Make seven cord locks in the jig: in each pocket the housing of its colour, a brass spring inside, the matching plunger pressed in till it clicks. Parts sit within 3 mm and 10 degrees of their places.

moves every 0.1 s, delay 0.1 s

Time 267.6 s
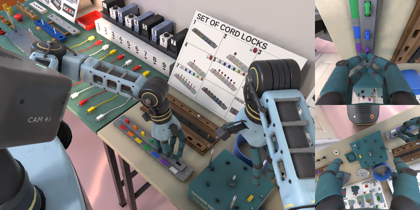C546 R547634339500600500461500592112t519434631i519566631m481566631r481434631e544598265 L509681372524594476571500571000t518506631i519491632m481492632r481508632e423619405

L505494540t500508500
L507498553r500505500
L508502562
L507506561
L506508552
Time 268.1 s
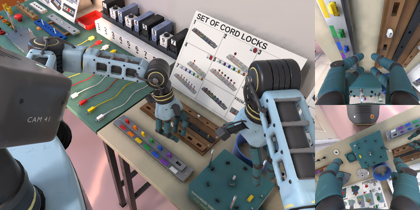C546 R547634339500600500461500592112t519434631i519566631m481566631r481434631e544598265 L512680391524594475571500571015t518515631i519484631m481484631r481515631e423616406

L504508537
L502505521
hold
hold
hold
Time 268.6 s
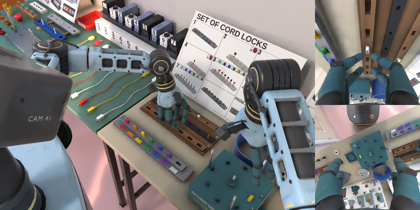C546 R547634339500600500461500592112t519434631i519566631m481566631r481434631e544598265 L513683403524594476571500571015t518515631i519484631m481484631r481516631e425618405

hold
L499505499
L499509499
L499511499
L499510499
hold
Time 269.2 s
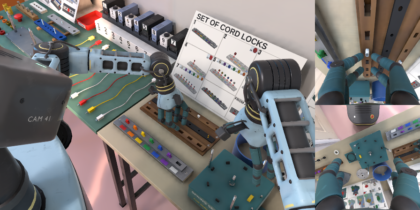C546 R547634339500600500461500592112t519434631i519566631m481566631r481434631e544598265 L513686404524594476571500571015t518515631i519484631m481484631r481516631e425620405

hold
hold
Lt500494500i500504500m500505500r500496500
hold
Li500504500r500496500
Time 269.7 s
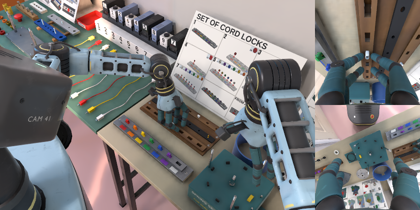C546 R547634339500600500461500592112t519434631i519566631m481566631r481434631e544598265 L513687403524594476571500571011t518513631i519485631m481486631r481514631e425620405

Lt500494499i500504500m500505500r500496500
Lt500499499i500505500m500505500r500496500
L499493498i500499500r500496500
L499486498m500505500r500496500
L500479496r500496500
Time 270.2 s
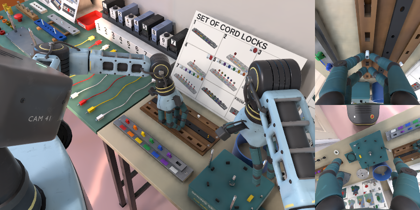C546 R547634339500600500461500592112t519434631i519566631m481566631r481434631e544598265 L513686403524594476571500571007t518511631i519488632m481492631r481509631e425620405

L500477492i500504499m500501500r500499500
L501481482t500496498i500509497m500506497r500494497
L502486472t500493497i500513495m500509495r500491495
L502492460i500510496
L503496452
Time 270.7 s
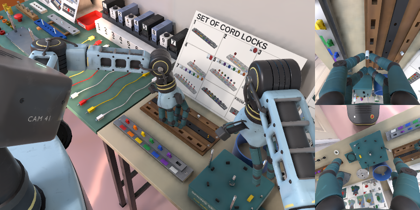C546 R547634339500600500461500592112t519434631i519566631m481566631r481434631e544598265 L514679396524594476571500571004t518509630i519489631m481495630r481506630e424617406

L503498446
L504498444
L504499443
L503499444
L503499452
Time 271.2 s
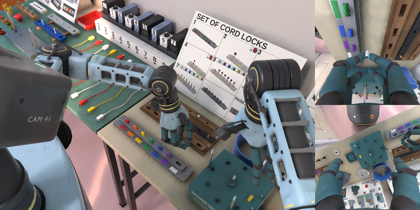C546 R547634339500600500461500592112t519434631i519566631m481566631r481434631e544598265 L515678376524594477570500571004t518509630i519489631m481495630r481506630e427621405

L502500462
L501500476
hold
hold
hold
